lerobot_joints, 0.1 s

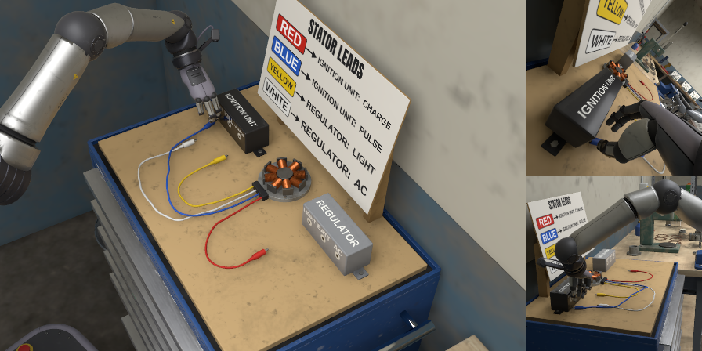R joints 126 -7 9 67 -37 -79 140, 567 -164 45, 11 -3 -99, -38 -93 -2, 24, tips 13 21 104, 20 58 105, 5 58 105, -8 34 55. Torso joints 812. Base. Camera -227 -1091 1067, 51 49 -71, 69 -72 0
{"j1.pos": 125.5, "j2.pos": -7.1, "j3.pos": 8.6, "j4.pos": 66.6, "j5.pos": -36.5, "j6.pos": -78.6, "j7.pos": 139.5, "grip.pos": 29, "thumb_x.pos": 12.6, "thumb_y.pos": 21.5, "thumb_z.pos": 104.3, "index_x.pos": 20.1, "index_y.pos": 57.9, "index_z.pos": 105.2, "middle_x.pos": 5.0, "middle_y.pos": 57.5, "middle_z.pos": 105.0, "ring_x.pos": -8.3, "ring_y.pos": 33.8, "ring_z.pos": 55.5, "t1.pos": 812.4, "forward.pos": 0.0, "left.pos": 0.0, "turn_left.pos": 0.0}

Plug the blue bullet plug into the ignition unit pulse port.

{"j1.pos": 130.6, "j2.pos": -8.8, "j3.pos": 7.7, "j4.pos": 76.5, "j5.pos": -39.6, "j6.pos": -68.7, "j7.pos": 144.0, "grip.pos": 30, "thumb_x.pos": 12.6, "thumb_y.pos": 20.9, "thumb_z.pos": 104.6, "index_x.pos": 20.1, "index_y.pos": 57.3, "index_z.pos": 105.6, "middle_x.pos": 4.9, "middle_y.pos": 57.0, "middle_z.pos": 105.2, "ring_x.pos": -8.3, "ring_y.pos": 33.8, "ring_z.pos": 55.7, "t1.pos": 812.4, "forward.pos": 0.0, "left.pos": 0.2, "turn_left.pos": 0.0}
